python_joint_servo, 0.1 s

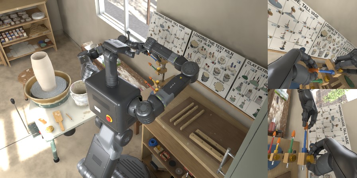R joints 111 12 -84 99 68 -86 36, 464 50 392, 31 -33 -89, 73 69 0, 19, tips 15 30 124, 24 65 125, 6 63 125, -10 42 56, -22 42 51. L joints 58 60 -46 95 128 -48 26, 498 180 363, -22 -93 -31, -97 23 0, 8, tips 15 -35 125, 24 -56 126, 6 -59 125, -10 -43 56, -22 -41 51. Torso joints 384. Base. Camera -619 -736 1315, 54 51 -67, 69 -72 0
right.servo_j([1.929, 0.206, -1.461, 1.730, 1.186, -1.499, 0.629])
right.gripper.move(0.019)
right.move_thumb(0.015, 0.030, 0.124)
right.move_index(0.024, 0.065, 0.125)
right.move_middle(0.006, 0.063, 0.125)
right.move_ring(-0.010, 0.042, 0.056)
right.move_little(-0.022, 0.042, 0.051)
left.servo_j([1.009, 1.043, -0.804, 1.653, 2.238, -0.842, 0.459])
left.gripper.move(0.008)
left.move_thumb(0.015, -0.035, 0.125)
left.move_index(0.024, -0.056, 0.126)
left.move_middle(0.006, -0.059, 0.125)
left.move_ring(-0.010, -0.043, 0.056)
left.move_little(-0.022, -0.041, 0.051)
torso.move(0.384)
base.move(0.000, 0.000, 0.000)

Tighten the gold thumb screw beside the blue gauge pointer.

right.servo_j([1.934, 0.223, -1.463, 1.739, 1.202, -1.465, 0.590])
right.gripper.move(0.017)
right.move_thumb(0.015, 0.031, 0.124)
right.move_index(0.024, 0.066, 0.125)
right.move_middle(0.006, 0.064, 0.125)
right.move_ring(-0.009, 0.042, 0.057)
right.move_little(-0.022, 0.041, 0.052)
left.servo_j([1.014, 1.043, -0.806, 1.655, 2.236, -0.842, 0.464])
left.gripper.move(0.000)
left.move_thumb(0.018, -0.048, 0.121)
left.move_index(0.022, -0.049, 0.123)
left.move_middle(0.006, -0.055, 0.123)
left.move_ring(-0.010, -0.043, 0.055)
left.move_little(-0.022, -0.042, 0.051)
torso.move(0.382)
